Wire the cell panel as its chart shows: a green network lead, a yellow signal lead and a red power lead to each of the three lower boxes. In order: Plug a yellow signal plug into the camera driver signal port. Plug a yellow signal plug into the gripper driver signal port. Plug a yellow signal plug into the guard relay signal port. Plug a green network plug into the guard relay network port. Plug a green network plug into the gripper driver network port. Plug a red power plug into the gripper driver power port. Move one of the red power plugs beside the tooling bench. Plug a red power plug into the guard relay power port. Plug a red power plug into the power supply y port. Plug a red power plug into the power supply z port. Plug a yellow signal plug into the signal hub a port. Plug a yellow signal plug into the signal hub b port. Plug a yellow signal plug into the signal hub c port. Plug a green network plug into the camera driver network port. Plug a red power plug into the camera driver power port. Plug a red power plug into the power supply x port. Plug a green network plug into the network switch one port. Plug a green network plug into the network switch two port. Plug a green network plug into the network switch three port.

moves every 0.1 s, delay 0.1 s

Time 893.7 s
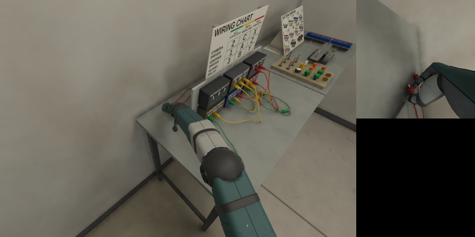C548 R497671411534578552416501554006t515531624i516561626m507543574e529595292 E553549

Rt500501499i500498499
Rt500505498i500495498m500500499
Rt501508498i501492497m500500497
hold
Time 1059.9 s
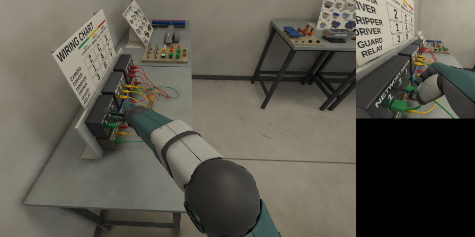C548 R440635367435576508512500599001t516536624i516560625m506545563e518562267 E553549

Rt504535481
hold
hold
hold
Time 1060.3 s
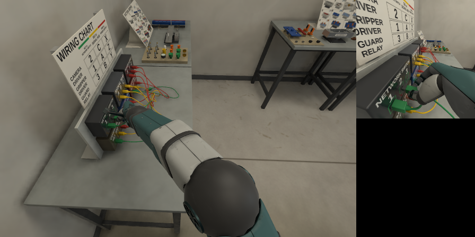C548 R439635367435576508512500599001t515537624i516560625m506545563e518562267 E553549

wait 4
R499500499
R499499499
R499499499
R499499500
R499500500
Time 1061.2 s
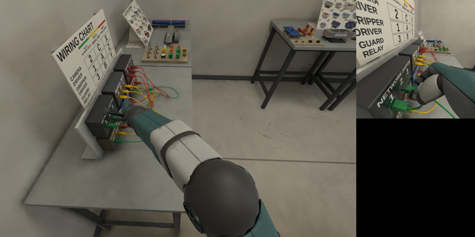C548 R439634367435576508512500599001t515537624i516560625m506545563e518562267 E553549

R499500500
R499500500500500500500
R499499500
hold
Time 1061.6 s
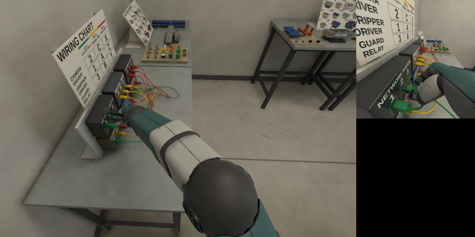C548 R439635367435576508512500599001t515537624i516560625m506545563e517562267 E553549

R498500499
hold
hold
R498500499
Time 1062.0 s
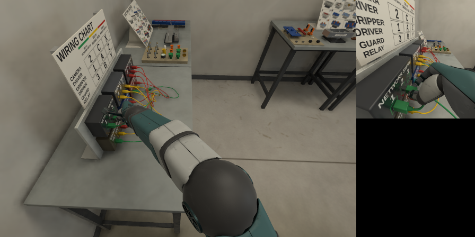C548 R438634367435576507512500599001t515537624i515561625m506545563e517562267 E553549

hold
R497500498
R497500498500500500500
R500500500
hold
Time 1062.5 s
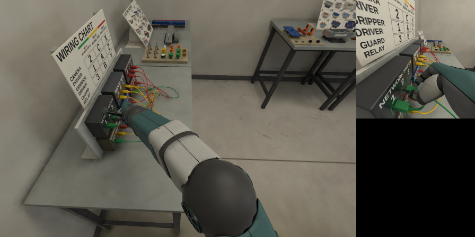C548 R438634367435576507512500599001t515537624i515561625m506545563e517562267 E553549

hold
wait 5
R499500499
R498500498
hold
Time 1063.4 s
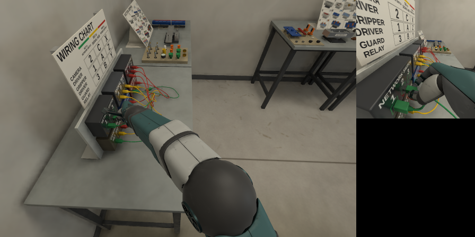C548 R438635367435576507512500599001t515537624i515561625m506545563e517563267 E553549

hold
R497499499
hold
R497499498
R497500498
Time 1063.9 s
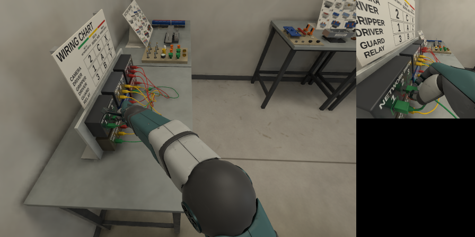C548 R438634367435576507512501599001t515537624i515561625m506545563e517563267 E553549

hold
R496501498
hold
R495500499500500500500
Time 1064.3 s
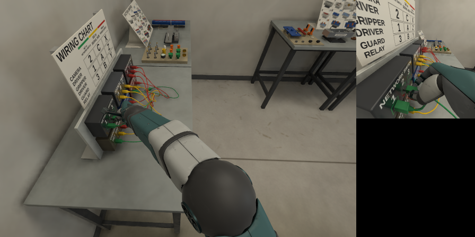C548 R438634367435576507512501599001t515537624i515561625m506545563e517563267 E553549

R496500499499500501500t505534482i508462478
R496500498499501501500
R496501498499501501500
R495501498
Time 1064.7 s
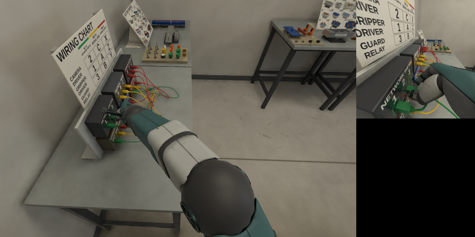C548 R437634367434575507512502599001t514537624i515561625m506545563e516563267 E553549

R494500498499501501500
R494500498
R494500498500500501500
R493500498500500501500
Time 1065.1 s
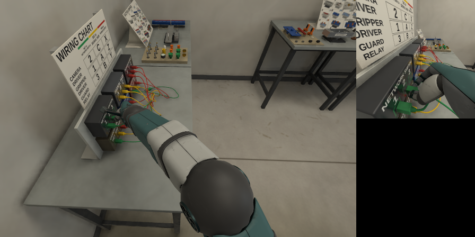C548 R436634367433574507514503599001t514537623i515561625m506545563e516563267 E553549

R493500498
R493501498
R492501498
R492501498t508534483
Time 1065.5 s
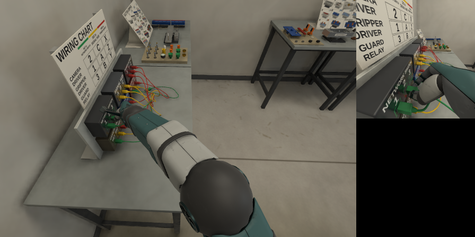C548 R436634367433574507514503599001t513537623i515561625m506545563e516563267 E553549

R492501498500499500500
hold
R494500498
hold
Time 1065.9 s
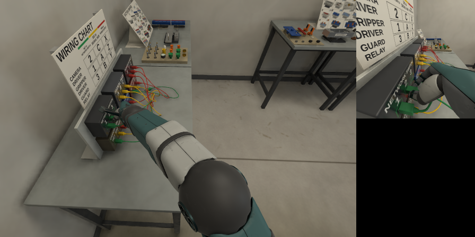C548 R435634367433574507514504599001t514537624i515561625m506545563e515564268 E553549

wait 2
R496500498501499500500
R497499499
R498499498501499499500
R498499498
